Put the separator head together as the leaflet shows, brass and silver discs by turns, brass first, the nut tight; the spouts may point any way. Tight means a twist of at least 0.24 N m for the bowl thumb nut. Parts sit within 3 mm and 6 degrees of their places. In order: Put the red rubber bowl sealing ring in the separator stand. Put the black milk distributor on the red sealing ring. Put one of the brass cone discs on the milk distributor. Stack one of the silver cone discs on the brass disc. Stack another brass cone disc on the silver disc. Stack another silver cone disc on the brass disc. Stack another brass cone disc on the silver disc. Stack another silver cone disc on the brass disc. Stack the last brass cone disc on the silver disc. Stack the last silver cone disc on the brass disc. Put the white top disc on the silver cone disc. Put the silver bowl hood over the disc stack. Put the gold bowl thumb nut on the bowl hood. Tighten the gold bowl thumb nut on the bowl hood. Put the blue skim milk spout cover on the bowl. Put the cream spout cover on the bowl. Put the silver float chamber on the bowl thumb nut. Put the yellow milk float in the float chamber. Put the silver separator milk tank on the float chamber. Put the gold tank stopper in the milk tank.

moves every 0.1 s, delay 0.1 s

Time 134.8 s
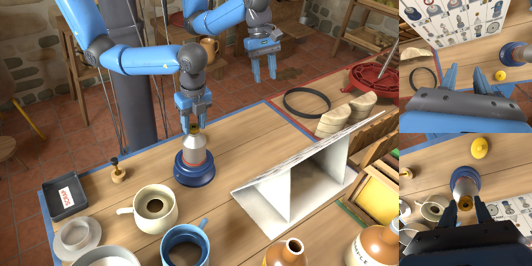C544 R494645405500600500579500562042e426602444 L551622435520594472403517485039e498606508

R499499500500446500500
R500500500500446500500
R500500500500446500500
R500499500500446500500
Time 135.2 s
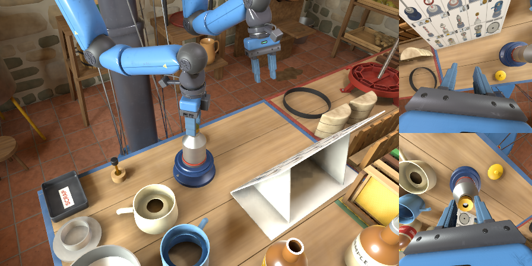C544 R494645405500600500496500600042e426602444 L551622435520594472403517485039e498606508

R500500500499446500500
R500500500499446500500
R499500501500446500500
R500499500500446500500
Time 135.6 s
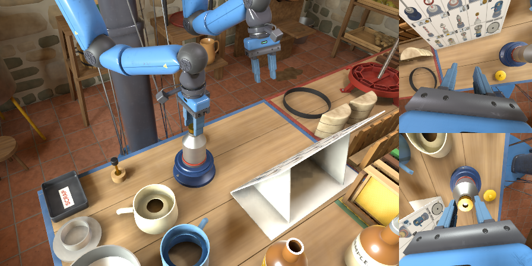C544 R494645405500600500431500572042e426602444 L551622435520594472403517485039e498606508

R500500500500446500500
R500500500500446500500
R500500500500446500500
R500499500500446500500
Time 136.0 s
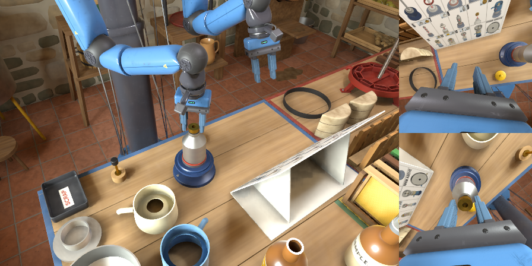C544 R494645405500600500401500487042e426602444 L551622435520594472403517485039e498606508

R500499500500448500500
R500500500500457500500
R500500500500469500500
R500500500500484500500
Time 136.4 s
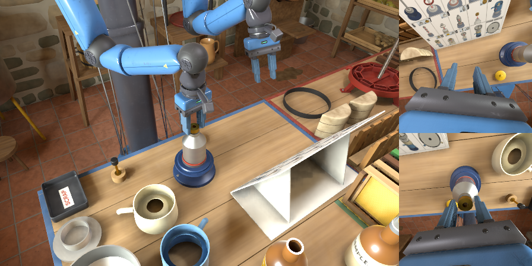C544 R494645405500600500426500433042e426601444 L551622435520594472403517485039e498606508

hold
hold
R499499501500500500460
R499499501500500500460
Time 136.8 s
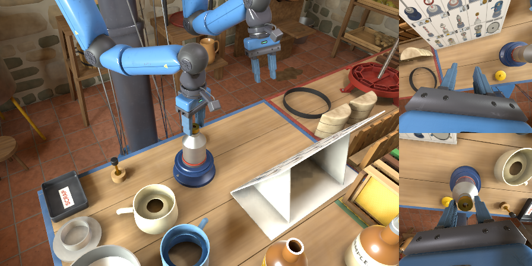C544 R494645405500600500432500426042e426601444 L551622435520594472403517485039e498606508

R500500500500500500460
hold
hold
R500500500500500500490
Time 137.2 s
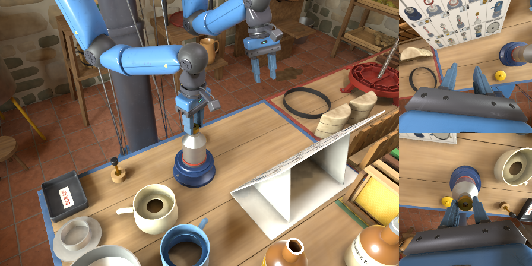C544 R494645405500600500433500426033e426601444 L551622435520594472403517485039e498606508

R500500500500500500490
R500500500500500500490
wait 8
R500501500500512500500
R500501500500525500500
R500501500500538500500
R500501500500549500500
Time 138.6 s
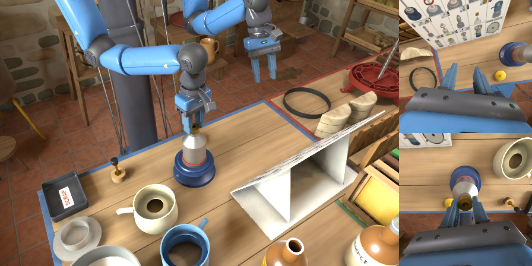C544 R494645405500600500416500446033e426601444 L551622435520594472403517485039e498606508

R500501500500554500500
R499501500500555500500
R499501500500555500500
R499501500500554500500
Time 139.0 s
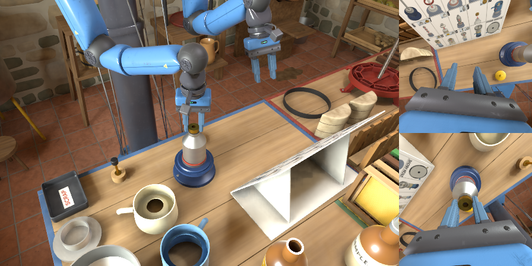C544 R494645405500600500403500525033e426601444 L551622435520594472403517485039e498606508

R499501500500554500500
R499501500500555500500
R499501500500555500500
R499501500500554500500
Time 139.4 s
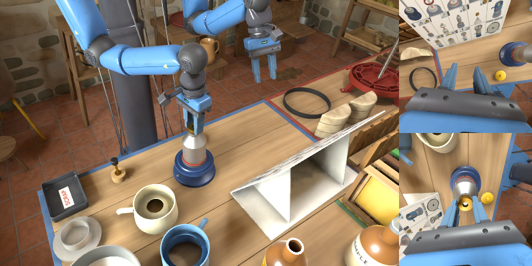C544 R494645405500600500463500593033e426602444 L551622435520594472403517485039e498606508

R499501500500554500500
R499501500500554501500
R498501500500554501500
R498501501500554500500
